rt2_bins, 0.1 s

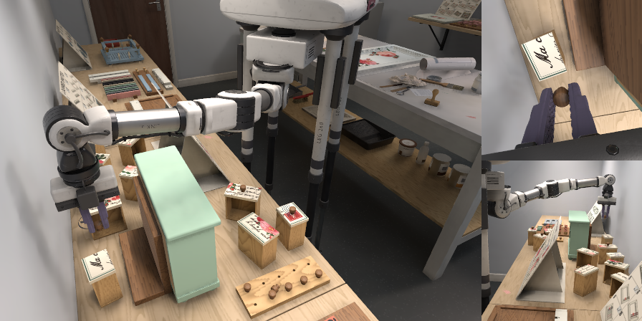R 910 -92 232, 0 0 -100, -82 57 0, 16. Base. Camera 1205 406 718, -73 -40 -55, -48 88 0

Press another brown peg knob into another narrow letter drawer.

0 130 125 116 128 128 128 254 128 128 128
